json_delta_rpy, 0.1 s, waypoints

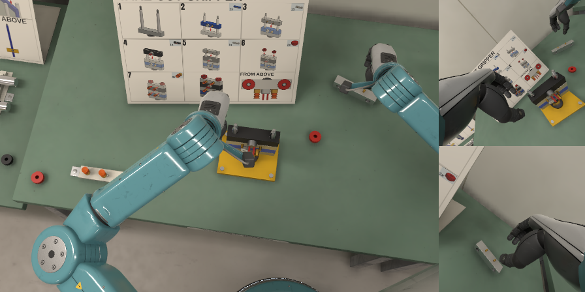R 607 -255 952, 10 -3 -99, 89 -45 10, 36, tips 15 21 124, 21 72 126, 4 72 125. L 511 117 1052, -1 -4 -100, -94 33 -1, 40, tips 15 -19 124, 21 -75 126, 4 -75 125. Base. Camera 174 193 1960, 31 -7 -95, -20 -98 1

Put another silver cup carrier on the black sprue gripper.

{"right": {"position": {"x": 5.4, "y": -3.5, "z": -22.1}, "rotation": {"roll": 3.6, "pitch": 6.5, "yaw": -4.3}, "thumb": {"thumb_x": 0.1, "thumb_y": -0.5, "thumb_z": 0.0}, "index": {"index_x": -0.1, "index_y": -0.9, "index_z": 0.0}, "middle": {"middle_x": 0.0, "middle_y": 0.1, "middle_z": 0.0}}, "left": {"position": {"x": 0.2, "y": -0.1, "z": 0.0}, "thumb": {"thumb_x": 0.1, "thumb_y": 0.3, "thumb_z": 0.0}, "index": {"index_x": 0.0, "index_y": -0.1, "index_z": 0.0}}, "base": {"forward": 0.0, "left": -0.1, "turn_left": 0.0}}
